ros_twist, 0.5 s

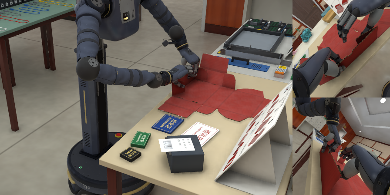R 451 -14 869, 28 65 -70, 20 68 71, 50, tips 13 14 124, 21 79 126, 4 80 125, -12 80 121, -28 82 110. L 419 88 844, 1 0 -100, -97 25 -1, 0, tips 16 -40 123, 20 -53 126, 5 -50 123, -13 -46 121, -28 -49 110. Base. Camera 1098 -1535 1624, -44 77 -46, 87 50 1

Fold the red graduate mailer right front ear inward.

right_twist: {linear: {x: -0.007, y: 0.007, z: 0.000}, angular: {x: 0.00, y: 0.00, z: 0.00}}
right_gripper: {position: 0.049}
right_thumb: {thumb_x: 0.002, thumb_y: 0.001, thumb_z: 0.000}
right_index: {index_x: 0.000, index_y: 0.000, index_z: 0.000}
right_middle: {middle_x: 0.000, middle_y: 0.000, middle_z: 0.000}
right_ring: {ring_x: 0.000, ring_y: 0.000, ring_z: 0.000}
right_little: {little_x: 0.000, little_y: 0.000, little_z: 0.000}
left_twist: {linear: {x: 0.000, y: 0.000, z: 0.000}, angular: {x: 0.00, y: 0.00, z: 0.00}}
left_gripper: {position: 0.001}
left_thumb: {thumb_x: -0.002, thumb_y: 0.000, thumb_z: 0.003}
left_index: {index_x: -0.002, index_y: -0.001, index_z: 0.001}
left_middle: {middle_x: 0.000, middle_y: 0.000, middle_z: 0.000}
left_ring: {ring_x: 0.000, ring_y: 0.000, ring_z: 0.000}
left_little: {little_x: 0.000, little_y: 0.000, little_z: 0.000}
cmd_vel: {linear: {x: 0.000, y: 0.000}, angular: {z: 0.000}}
